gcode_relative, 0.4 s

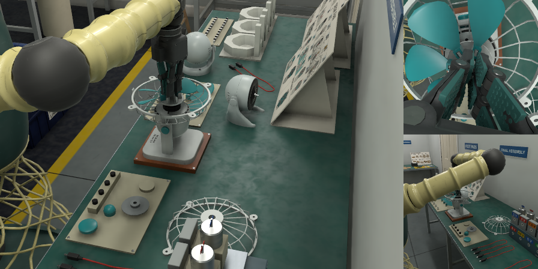R 605 73 201, 0 0 -100, 85 -53 0, 5. Base. Camera 858 -1042 844, -13 81 -57, 99 15 -1

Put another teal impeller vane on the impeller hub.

G91 G1 X-0.6 Y0.3 Z6.1 A0.0 B0.0 C0.0 S8.4
